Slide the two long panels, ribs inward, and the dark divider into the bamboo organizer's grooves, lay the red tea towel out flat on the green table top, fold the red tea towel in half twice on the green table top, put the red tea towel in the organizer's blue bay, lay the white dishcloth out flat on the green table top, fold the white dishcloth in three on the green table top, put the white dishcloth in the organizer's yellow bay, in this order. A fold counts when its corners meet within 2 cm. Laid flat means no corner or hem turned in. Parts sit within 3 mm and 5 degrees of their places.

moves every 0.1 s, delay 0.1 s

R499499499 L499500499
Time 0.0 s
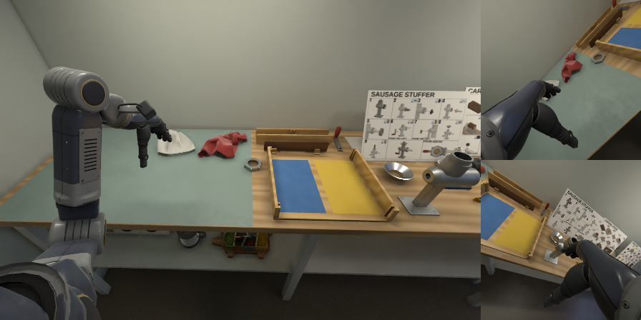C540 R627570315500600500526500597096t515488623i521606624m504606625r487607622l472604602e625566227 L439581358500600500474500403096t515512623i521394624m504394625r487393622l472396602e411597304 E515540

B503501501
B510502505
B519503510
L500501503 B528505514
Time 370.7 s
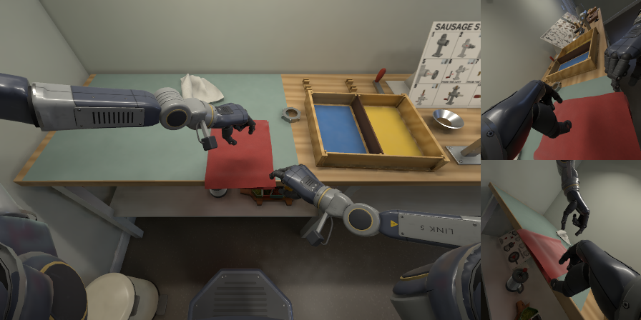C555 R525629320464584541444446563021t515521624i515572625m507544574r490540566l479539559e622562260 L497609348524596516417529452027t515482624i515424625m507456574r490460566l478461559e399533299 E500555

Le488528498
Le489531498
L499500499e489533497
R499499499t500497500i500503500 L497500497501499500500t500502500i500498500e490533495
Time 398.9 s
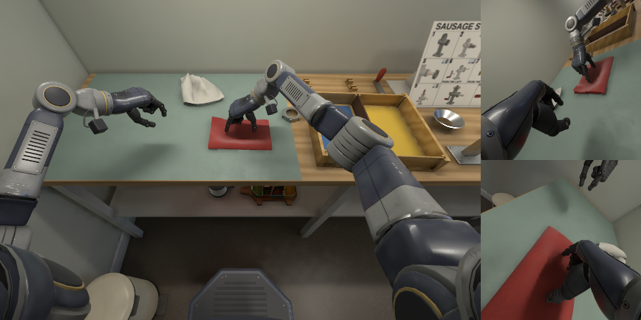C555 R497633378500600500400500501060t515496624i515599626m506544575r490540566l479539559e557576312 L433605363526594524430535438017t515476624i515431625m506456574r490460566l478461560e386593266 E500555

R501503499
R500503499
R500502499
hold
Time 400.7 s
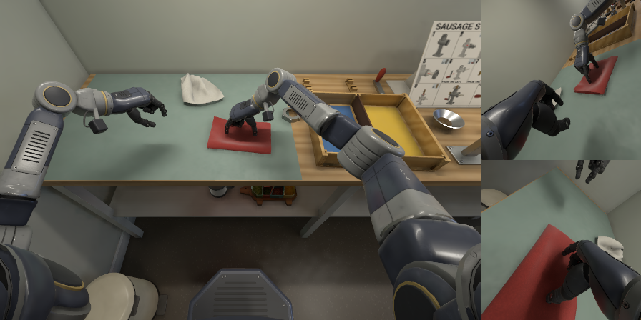C555 R498635376500600500401500516061t513495624i515600625m506544575r490540566l479539559e566581309 L433605363526594524430535438017t515476624i515431625m506456574r490460566l478461560e386593266 E500555

R503501495500506500500
R503501496500504501500t503500501i500497501
hold
hold
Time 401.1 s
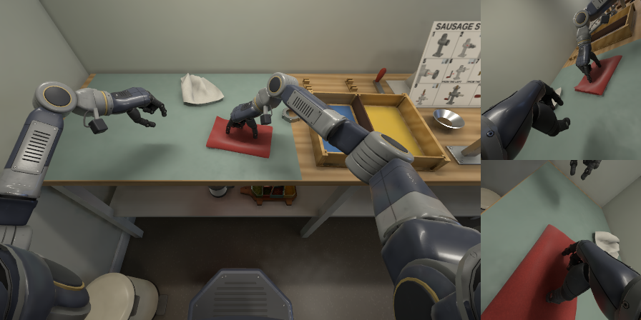C555 R498634374499600500403499524060t515496625i515599626m506544575r490540566l479539559e569582308 L433605363526594524430535438017t515476624i515431625m506456574r490460566l478461560e386593266 E500555

R501502498
Rt501502500i500497500m500500499
Rt500507501i500493501m500500497r500500498l500500499
Rt501512502i501488502r500500497l501500497 L503500501500499500500t501499500
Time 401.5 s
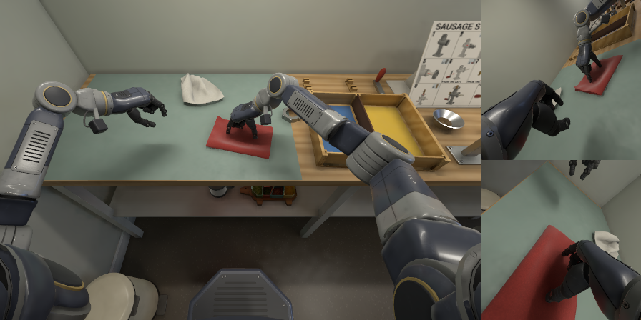C555 R498634374499600500403500524058t514496625i515596626m506544573r490540566l479539559e569582308 L433605363526594524430535438017t515476624i515431625m506456574r490460566l478461560e386593266 E500555

Rt501511501i500490501m500500497 L506501503498498499500
Rt501506501i500495501m500500497r500500497l501501497 L511503507495496498500t500498500i500501500l501500500
Rt501502500i500499500m500500497r500500497 L516505513492492497500t501493499i501507499m500500498r500500499l501500499
Rt501500500i500502500m500500497l500500498 L520507517489490495500t500499500i500501500m499500500r500500501l501500500e504491521
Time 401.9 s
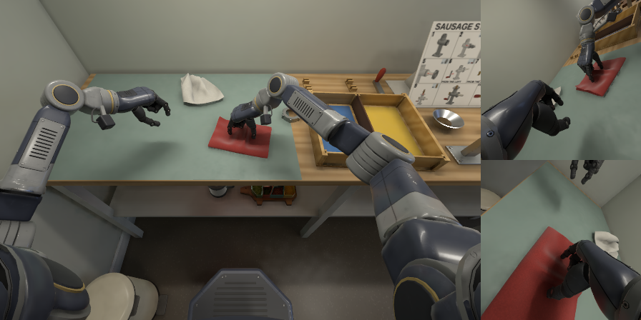C555 R498634374499600500403500524050t515502626i515590627m506544569r490540562l479540555e569582308 L438607367527594519436533431014t515473624i515433625m506456574r490460566l479461559e387592270 E500555

Rt500499499i500503499m500500497r500501497l500500498 L522508518488490494500t501493498i501507498m500500499r500500499l500500499
Rt500498499i500504499r500501498l500501499 L523509518488489495500t499501501i499500501m500500501r500500501l500500501
Ri500504499m500500501r500501500l500501500 L523508517488489495500t500497500i500503500r500500499l500501500
Rm500500502r500500502l500500502 L522508516488489495500t500490498i501510498m500500498r500500498l500500498
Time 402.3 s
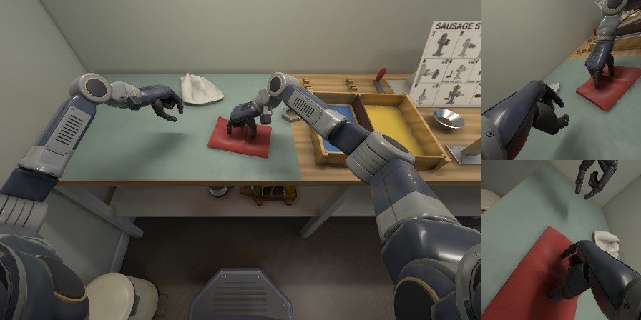C555 R498634374499600500403500524053t515500625i515593626m506544568r490541560l479541554e569582308 L449611375534594504452521415008t515470624i516437625m506457574r490460565l479461559e390588280 E500555

Rm500500503r500500503 L522509516489489494500t500499500i500501500m500500501r500500501l500501500
Rm500500503l500499502 L523510515490490495500t500495499i500505499m500500499r500500499l500500499
Rr500500502l500499502 L523511514491491496500t499504502i499496502m500500502r500500502l500500501e514494519
Rm500500502 L522512512493493496500t500500501i500501500m500500501r500500501
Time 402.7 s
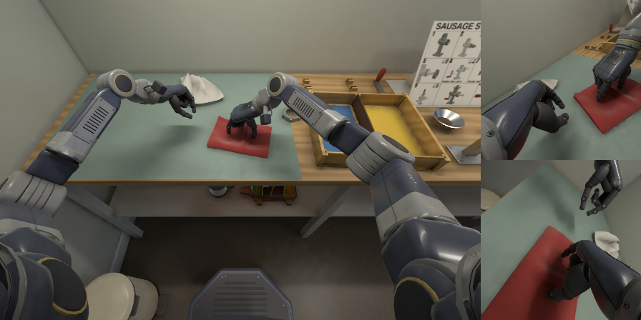C555 R498634374499600500403500524053t515500625i515594626m506544571r490541563l479539557e569582308 L458615381540591496465511407001t515465623i516441624m506457573r490460565l479461558e396586289 E500555

Rt500498500r500500502l500500502 L521514510495494497500t500503501i500497501l500500501
Rm500500501 L520515508496495497500t500501500i500499500
Rm500500501 L520515508497495497500
L519514508497495497500t500497500i500502500
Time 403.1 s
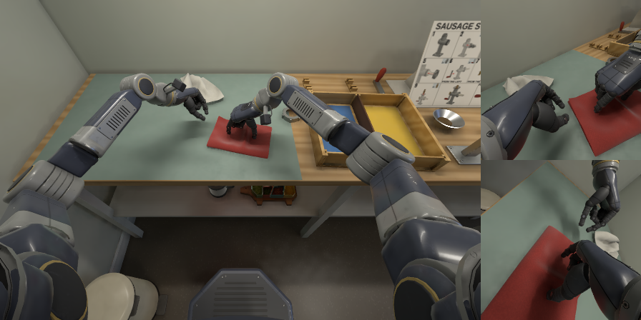C555 R498634374499600500403500524054t514499625i515594626m506544572r490541565l478539558e569582308 L467622385546589492473505404005t515468624i516439625m506457574r490460566l479461559e403587294 E500555

L518514508496495498500t501493498i501506498m500500498r500500498l500500499
L514513506497496498500t500498500i500501500m500500499r500500499l501500500
L509511503499498499500t500502501i500498501m500500501r500500501
Rm500500501 L504510501m500500501r500500501l500500501
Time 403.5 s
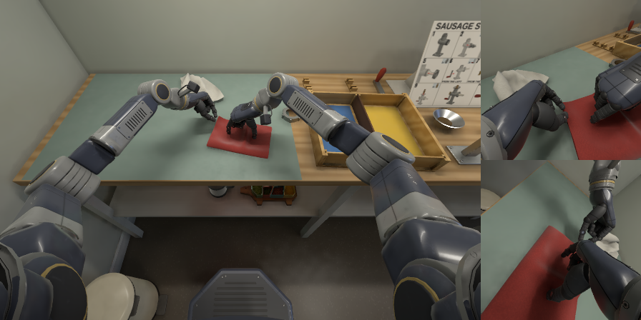C555 R498634374499600500403499524054t514499625i515594626m506544573r490541565l478539558e569582308 L473628388549587491479502402001t515465624i516441625m506457574r490460566l479461559e408589297 E500555

L503510501i499498500
L502509500e503500502
L502508499
L500506500
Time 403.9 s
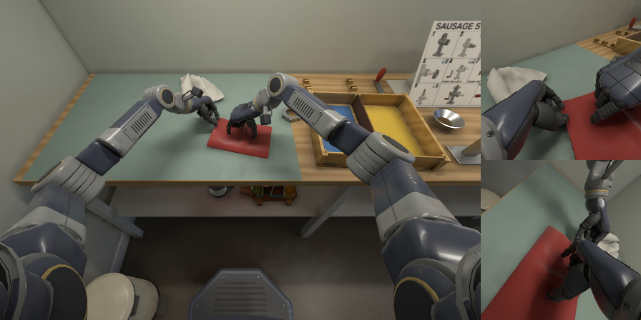C555 R498634374499600500403500524054t514499625i515594626m506544573r490541565l478539558e569582308 L474633389549587491479502402004t515467625i516440625m506457574r490460566l478461560e409590297 E500555

L501505500
hold
L501501499
hold
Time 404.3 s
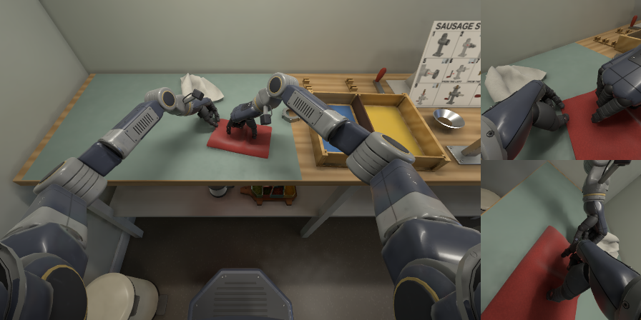C555 R498634374499600500403500524054t514499625i515594626m506544573r490541565l478539558e569582308 L474634389549587491479502402004t515467625i516440625m506457574r490460566l478461560e410590297 E500555

hold
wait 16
L500497499
L499494499
L497491499
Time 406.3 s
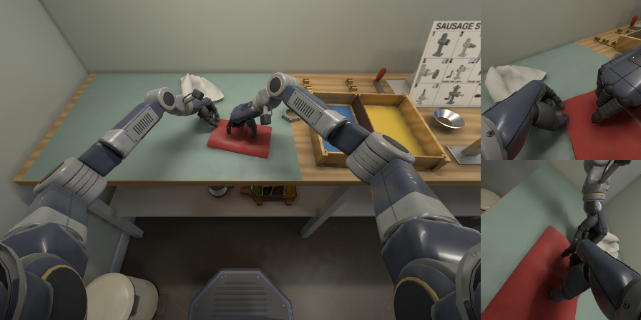C555 R498634374499600500403500524054t514499625i515594626m506544573r490541565l478539558e569582308 L474632389548587491479502402004t515467625i516440625m506457574r490460566l478461560e410590297 E500555

L496488498t500501499i500499500
L495486497
L494485495501500501500t500502500i500498501
L491485493505503505500i500498500
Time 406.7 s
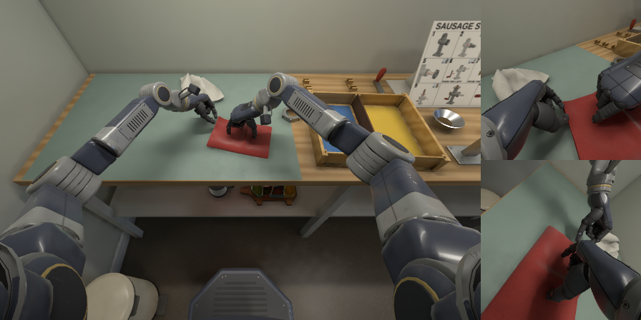C555 R498634374499600500403500524054t514499625i515594626m506544573r490541565l478539558e569582308 L471627388547588493478503402006t515468624i516438626m506457574r490460566l478461560e407588296 E500555

L487485491509506509500t500502500i500498500
L485485489511506511500t500501500
L484486488511506511500t500502500i499498500e482494489
L484487488511507511500
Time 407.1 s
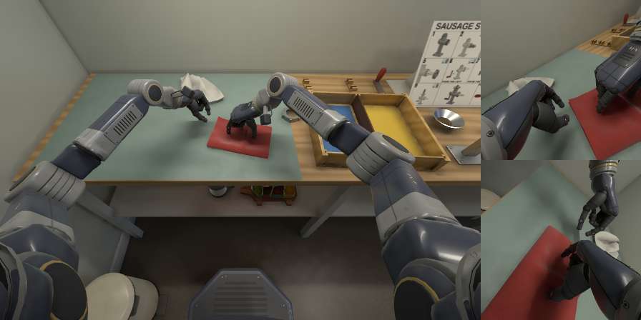C555 R498634374499600500403500524054t514499625i515594626m506544573r490541565l478539558e569582308 L464621384534594503469514406008t515470624i516437625m506457574r490460566l478461560e399586291 E500555

L485488488511507511500t500502500i499498500
L485488488511506511500i500498500
L484487489511507511500t500502500i500497500
L482487487510508509500
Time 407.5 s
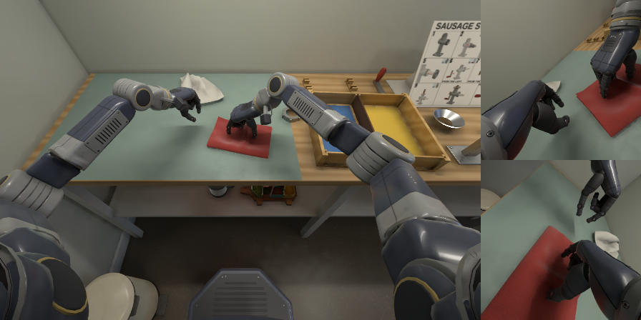C555 R498634374499600500403500524054t514499625i515594626m506544573r490541565l478539558e569582308 L456616380518597517457523413011t515472624i515435625m506456574r490460566l478461560e392585285 E500555

L480487485509509507500t500502500i500497500e484496481
L476487481507512503500t500502500
L473486479504515499500t500503500i500498500
L474486478503515497500t500502500
